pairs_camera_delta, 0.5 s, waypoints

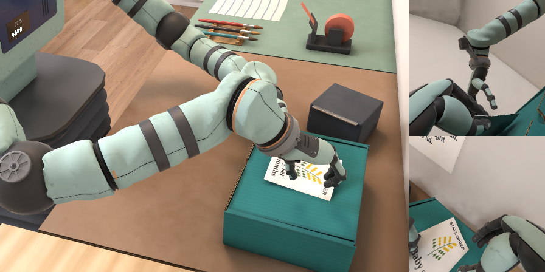R 169 63 726, 11 60 79, 97 9 -20, 40, tips 12 13 105, 17 65 106, 4 66 105. L 134 20 794, 18 92 -34, -11 36 93, 1, tips 13 -28 104, 18 -39 104, 3 -44 104. Base. Camera 642, 0 -78 -63

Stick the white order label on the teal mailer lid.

R: position x=+6 y=-5 z=+22 rotation rx=+0.1 ry=+1.2 rz=+0.7 thumb thumb_x=+0 thumb_y=+1 thumb_z=+0 index index_x=+0 index_y=+0 index_z=+0 middle middle_x=+0 middle_y=+0 middle_z=+0 | L: position x=+0 y=+0 z=+0 grip=+21 thumb thumb_x=+0 thumb_y=+10 thumb_z=+0 index index_x=+1 index_y=-15 index_z=+1 middle middle_x=+0 middle_y=-9 middle_z=+1 | base forward=+0 left=+0 turn_left=+0.0
